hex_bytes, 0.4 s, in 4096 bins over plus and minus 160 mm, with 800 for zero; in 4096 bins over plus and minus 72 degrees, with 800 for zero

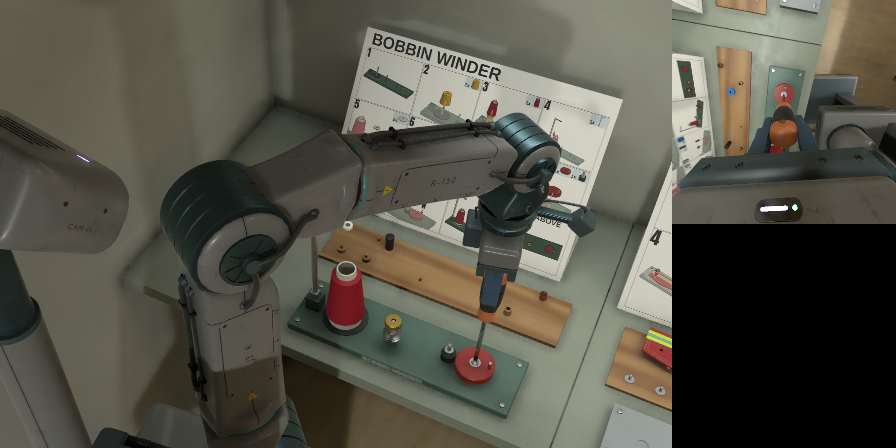R 206 841 712, 0 100 0, -23 0 -97, 31. Base. Camera 1046, 1 72 70, 100 -1 0

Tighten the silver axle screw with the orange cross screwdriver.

8048018397FD80790CCD9800800800
